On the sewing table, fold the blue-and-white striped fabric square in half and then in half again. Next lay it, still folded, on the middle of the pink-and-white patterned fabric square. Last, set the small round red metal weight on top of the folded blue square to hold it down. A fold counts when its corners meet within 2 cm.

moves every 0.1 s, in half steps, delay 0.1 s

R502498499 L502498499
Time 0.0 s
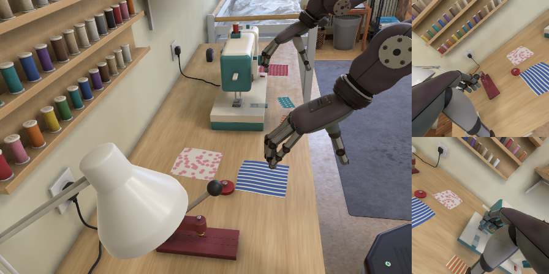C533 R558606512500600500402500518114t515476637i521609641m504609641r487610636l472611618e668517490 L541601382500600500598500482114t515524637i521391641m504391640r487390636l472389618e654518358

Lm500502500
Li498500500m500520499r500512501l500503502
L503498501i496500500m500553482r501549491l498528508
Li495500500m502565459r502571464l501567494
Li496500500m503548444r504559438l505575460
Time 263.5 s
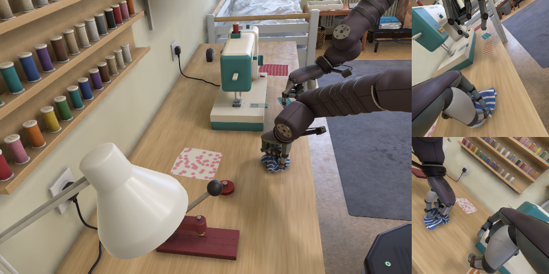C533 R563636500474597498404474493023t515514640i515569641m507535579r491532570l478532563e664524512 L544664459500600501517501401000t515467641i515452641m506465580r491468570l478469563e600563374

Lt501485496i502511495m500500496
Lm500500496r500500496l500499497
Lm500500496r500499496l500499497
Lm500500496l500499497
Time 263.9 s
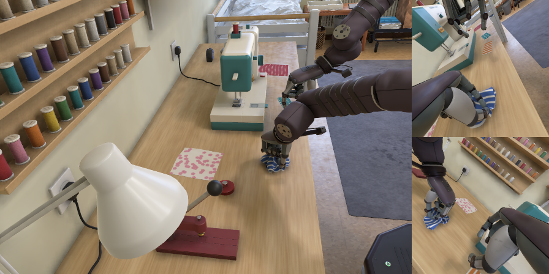C533 R563636500474597498404474493023t515514640i515569641m507535579r491532570l478532563e664524512 L544664459500600501517501401000t515466641i515452641m506465576r491467565l478468559e600563374

Lm500500496r500499497l500499497
Lm500500496r500499497l500499497
Lm500500496r500499497l500499497
L504504499m500500496r500499497l500499497
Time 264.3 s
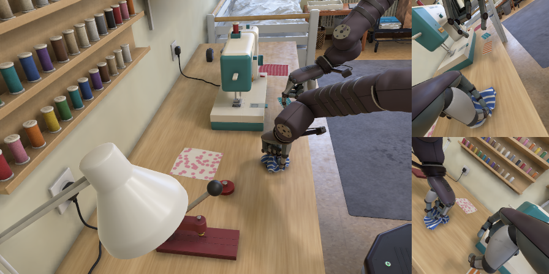C533 R563636500474597498404474493023t515514640i515569641m507535579r491532570l478532563e664524512 L544664459500600500517501401000t515466641i515452641m507464571r491466561l478466555e600563374

L504496499m500499497r500499497
L502482499m500499497r500499498l499499498
L501468502m500498498r500498499
L497452505
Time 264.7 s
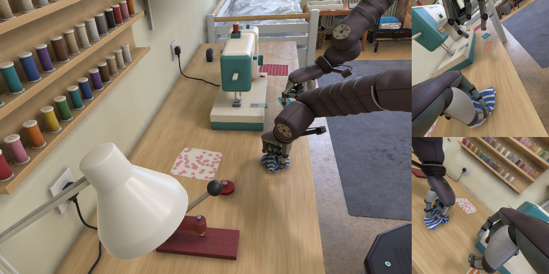C533 R562636500474597498404474493023t515514640i515569641m507535579r491532570l478532563e665524512 L544663459500600500517500401000t515466641i515452641m507463566r491465558l477465552e601562374

L495442510503496501500
L491434511507492502500
L490422514512488505500
L488410516516484505500
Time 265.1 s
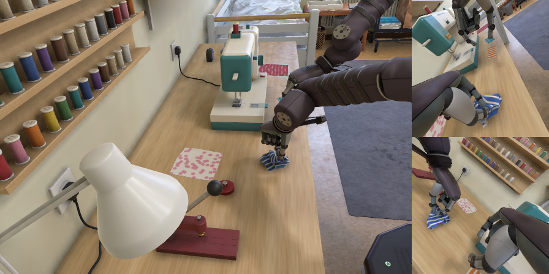C533 R563636500474597498404474493023t515514640i515569641m507535579r491532570l478532563e665524512 L543653461499600503520503402000t515466641i515451641m507462566r491463558l477465552e604557373

L487402517516484505500
L487400519516482505500
L487402517516482505500
L487402519516484505500
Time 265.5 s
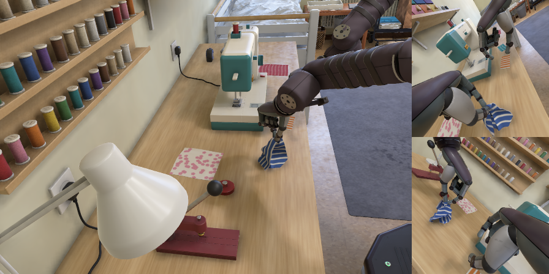C533 R563636500474597498404474493023t515514640i515569641m507535579r491532570l478532563e665524512 L540636464495599512529513405000t515466641i515451641m507462566r491463558l477465552e609549371

L488408516516484505500
L488416516514486504500
L492430513511488503500
L495446510509490503500
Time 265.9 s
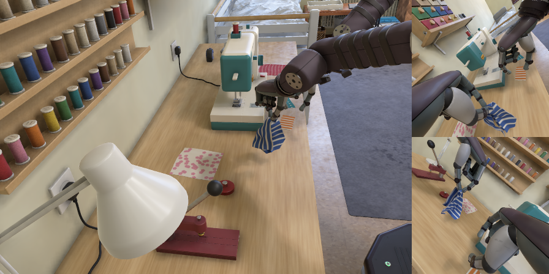C533 R563636500474597498404474493023t515514640i515569641m507535579r491532570l478532563e665524512 L537621468491597521538522410000t515465641i515451641m507462566r491463558l477465552e613543371

L497466505
hold
hold
hold
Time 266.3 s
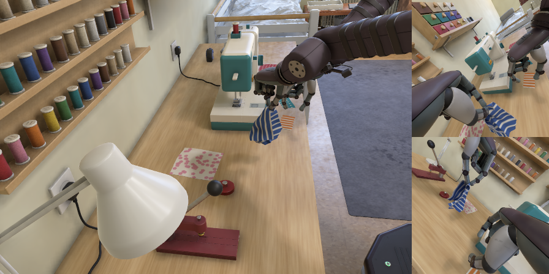C533 R563636500474597498404474493023t515514640i515569641m507535579r491532570l478532563e665524512 L536615469489597523540526412000t515465641i515451641m507462566r491463558l477465552e615541372

hold
hold
hold
hold
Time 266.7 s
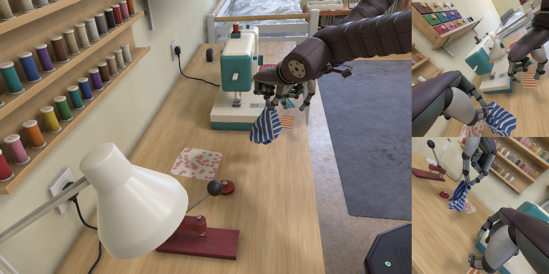C533 R563636500474597498404474493023t515514640i515569641m507535579r491532570l478532563e665524512 L536615469489597523540526412000t515465641i515451641m507462566r491463558l477465552e615541372

hold
hold
hold
hold
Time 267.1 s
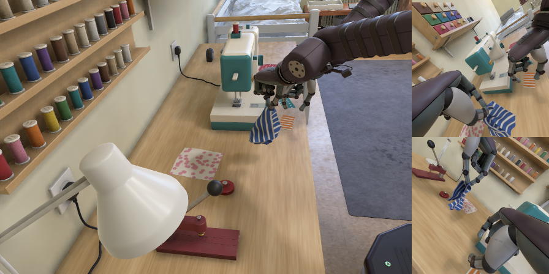C533 R563636500474597498404474493023t515514640i515569641m507535579r491532570l478532563e665524512 L536615469489597523540526412000t515465641i515451641m507462566r491463558l477465552e615541372

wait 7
R500498494492506502500t500505500i500495500
R496496489482512504500i501495499r500500499l500500499
R494498481470522505500i500496500r500501500l500499500
R491498473460528506500t500503500i500496499r500500499
R490498470452534509500t500499500i500501500r500500501
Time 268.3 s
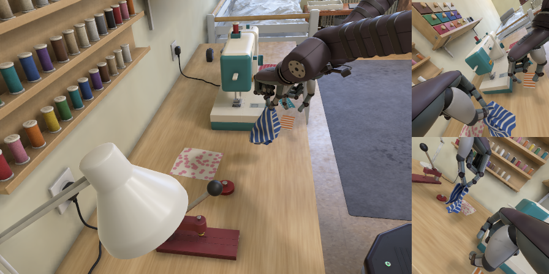C533 R561636498472595489404472504016t515519640i515565641m507535579r491532570l478531563e665526516 L536615469489597523540526412000t515465641i515451641m507462566r491463558l477465552e615541372

R490498468451538510500t500501500i500501500
R489500466449538512500l500501500
R488502464449538510500t500501500
R489504466449538510500
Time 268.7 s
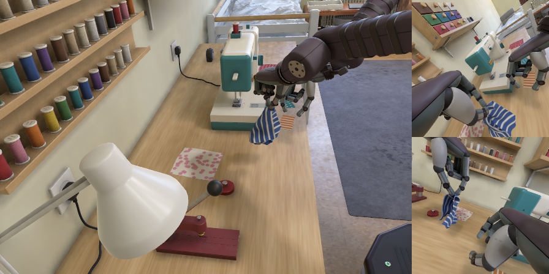C533 R559636491462587469410472533015t515520640i515565641m507535579r491532571l478532563e663531523 L536615469489597523540526412000t515465641i515451641m507462566r491463558l477465552e615541372

R490506463449538510500i500499500
R490508463449538512500e467550540
R492510463449538512500
R491510465451536510500
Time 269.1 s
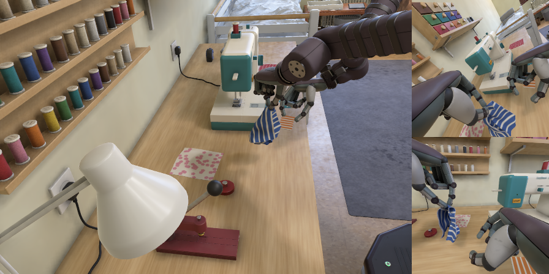C533 R556636484448572454422482560015t515520640i515564641m507535579r491532571l478532563e658539529 L536615469489597523540526412000t515465641i515451641m507462566r491463558l477465552e615541372

R492510467456532508500
R493510473464526507500
R497508478473520507500
R500504485483512505500
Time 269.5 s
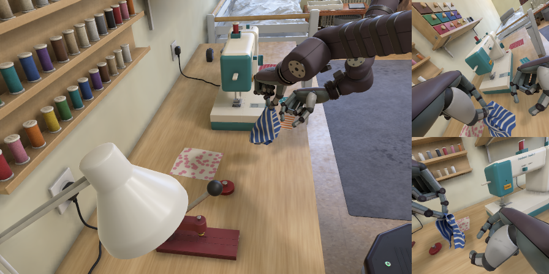C533 R554637478436557449436497577015t515520640i515564641m507535579r491532571l478532563e652546533 L536615469489597523540526412000t515465641i515451641m507462566r491463558l477465552e615541372

R500500494492506502500
hold
hold
hold
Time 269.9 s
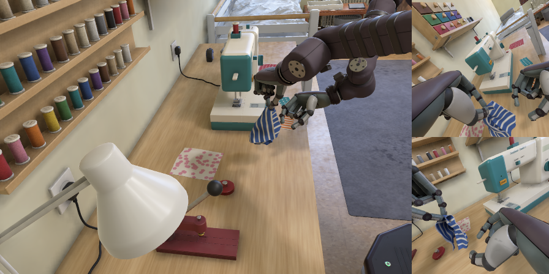C533 R553638477433553448439500579015t515520640i515564641m507535579r491532571l478532563e651548533 L536615469489597523540526412000t515465641i515451641m507462566r491463558l477465552e615541372

R491494492500508500500
R481490487500516500500
R470490478500518500500
R467492475500518500500
R467496477500514500500
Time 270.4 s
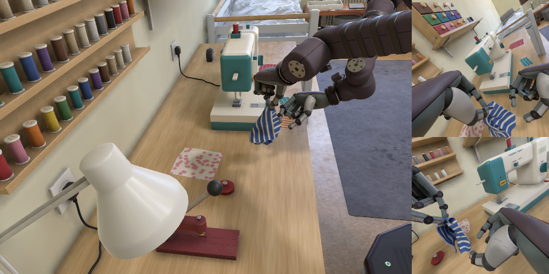C533 R549637475429553454446500584015t515520640i515564641m507535579r491532571l478532563e645549530 L536615469489597523540526412000t515465641i515451641m507462566r491463558l477465552e615541372

R473496481500510500500
R484498490
hold
hold
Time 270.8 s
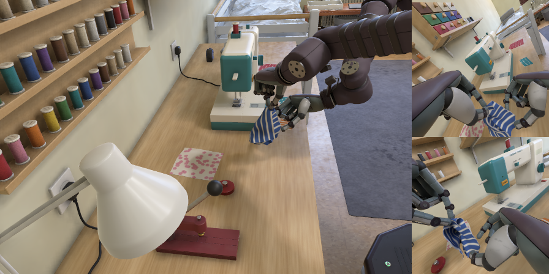C533 R545636473427553458450500587015t515520640i515564641m507535579r491532571l478532563e642551527 L536615469489597523540526412000t515465641i515451641m507462566r491463558l477465552e615541372

hold
Rt500505500i500495500
hold
Rt500505500i500495500
Rt500504500i500495500
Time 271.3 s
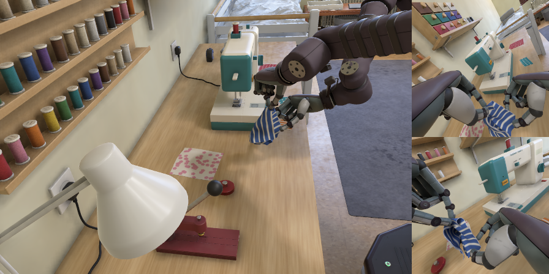C533 R545636473426553458450500587008t515524640i515560641m507535579r491532571l478532563e642551527 L536615469489597523540526412000t515465641i515451641m507462566r491463558l477465552e615541372

Rt500504500i500495500
Rt500504500i500495500
Rt500504500i500495500
Rt500505500i500495500
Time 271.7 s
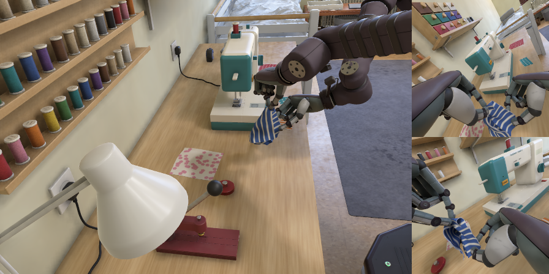C533 R545636473426553458450500587000t515529640i515554641m507535579r491532571l478532563e642551527 L536615469489597523540526412000t515465641i515451641m507462566r491463558l477465552e615541372

Rt500505500i500494500
Rt500505500i500494500
Rt500505500i500494500
Rt500505500i501494500
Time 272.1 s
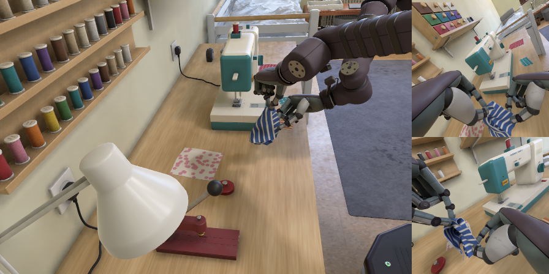C533 R545636473426553458450500587000t515534640i515548642m507535579r491532571l478532563e642551527 L536615469489597523540526412000t515465641i515451641m507462566r491463558l477465552e615541372

Rt500506499i501494499
Rt500507499
Rt501506498i501492497r500500499
Rt501510497i502488495m500500498r500500497l500500498
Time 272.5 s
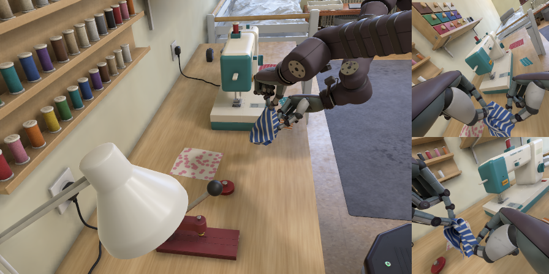C533 R545636473426553458450500587000t515534641i515547643m507535579r491532571l478532563e642551527 L536615469489597523540526412000t515465641i515451641m507462566r491463558l477465552e615541372

Rt501513496i502485494m500500496r500500496l500500497
Rr500500496
Rm500500496r500500496l500501497
Ri503486493m500500496r500501496l500501497
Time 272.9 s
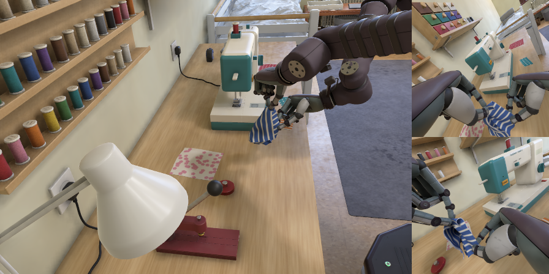C533 R545636473426553458450500587000t514535641i515546643m507535575r491532565l478532559e642551527 L536615469489597523540526412000t515465641i515451641m507462566r491463558l477465552e615541372

Rm500500496r500501497l500501497
Rm500500496r500501497l500501497
Rm500500496r500501497l500501497
R497496499504498499500m500500496r500501497l500501497 L499500496502504499500
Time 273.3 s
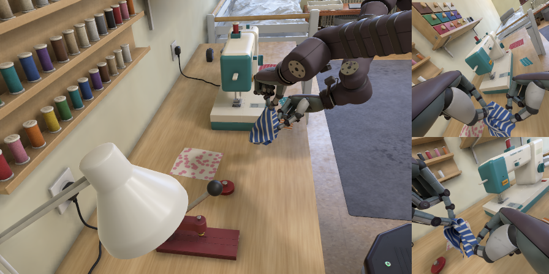C533 R545636473426553458450500587000t515535640i516546642m507535570r491534561l478534555e642551527 L536615469489597523540526412000t515465641i515451641m507462566r491463558l477465552e615541372

R496494499508494498500m500501497r500501497l500501497 L497502490502508499500
R491492499513488494500m500501497r500501498 L491506484502512499500
R491494499516484491500m500502498r500502498l499501498 L487510479502518499500
R489492499520480489500 L484510476504522501500
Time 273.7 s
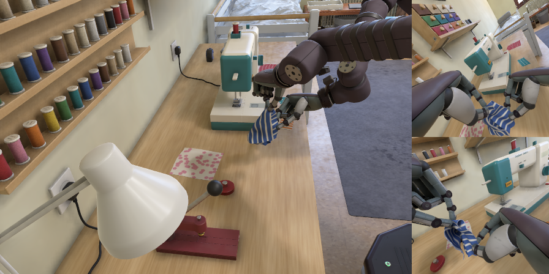C533 R544636472431558457445496584000t515535640i516546642m507537566r491535558l477535552e643549526 L535616467491596525535526410000t515465641i515451641m507462566r491463558l477465552e612546368

R488488502524478488500 L483512472504524501500
R486486502525476486500e514478491 L482512470504526501500e463574464
R486482502525476486500 L481512468504526501500
R484480503525476486500 L479514469504526501500
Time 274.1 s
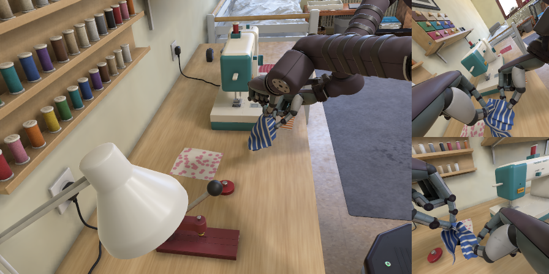C533 R541635473442569458434490574000t515535640i516546642m507538566r491536557l477535551e645545524 L532619462494596528520529406000t515465641i515451641m507462566r491463558l477465552e606557362

R484476501525476486500 L479514469504526501500
R481470500524474488500 L482514470504526501500
R480470498524476488500 L482514470504526499500
R477468493524476488500 L480514471504526499500
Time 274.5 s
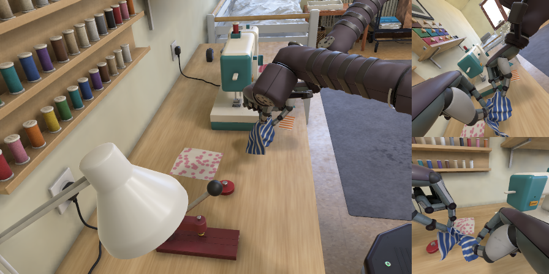C533 R539631473453579461423485562000t515535640i516546642m507538566r491536557l477535551e647540521 L528621457498595531505531405000t515465641i515451641m507462566r491463558l477465552e601568360

R475470489525476486500 L480514471504526499500
R474470485523476486500 L481512473504526501500
R476472483522478489500 L484512476503524501500
R480478483518480490500 L487510479503520501500
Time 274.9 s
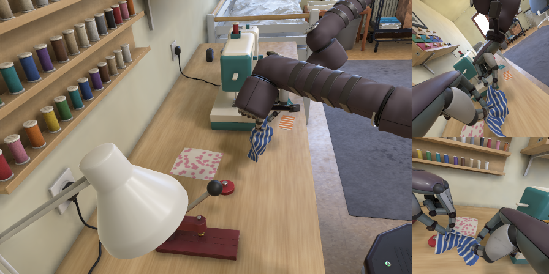C533 R534627471465588467414484548000t514536640i516546642m507538566r491536557l477535551e646539517 L525624452503594533491534406000t515465641i515451641m507462566r491463558l477465552e597577364

R485484486517484493500 L490508482502516499500
R490490488511488494500 L494504487502510499500
L500502494500506500500
hold
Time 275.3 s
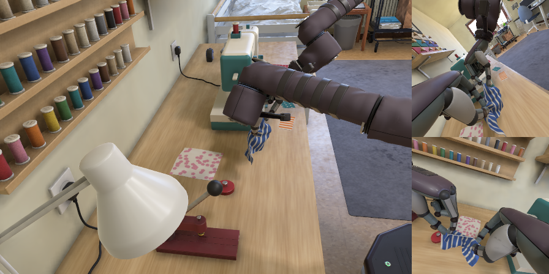C533 R532625469471591472410484540000t514536640i516546642m507538566r491536557l477535551e644540517 L523625450506594534484535408000t515465641i515451641m507462566r491463558l477465552e595581368

hold
hold
hold
hold
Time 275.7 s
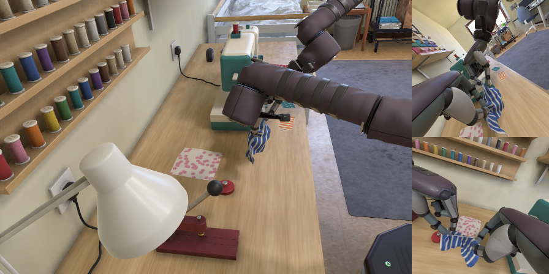C533 R532625469471591472410484540000t514536640i516546642m507538566r491536557l477535551e644540517 L523625450506594534483534408000t515465641i515451641m507462566r491463558l477465552e595580368

R503498501 L503498501
hold
hold
R503498501
